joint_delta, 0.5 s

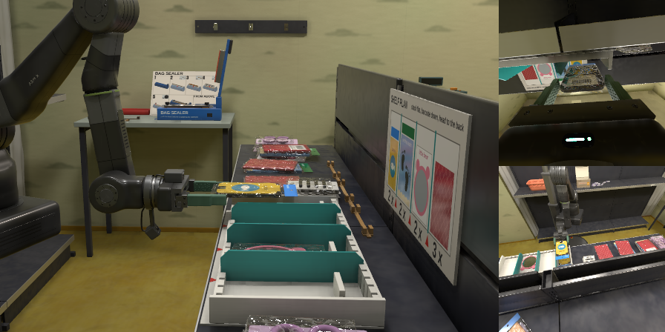R joints 83 60 111 -15 -81 3, 127 -587 53, 38 -93 0, 93 38 0, 88. Torso joints 479. Base. Camera -819 -1061 342, 89 39 -22, 40 -92 0

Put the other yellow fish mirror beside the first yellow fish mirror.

R496527492504502494495 B500500500
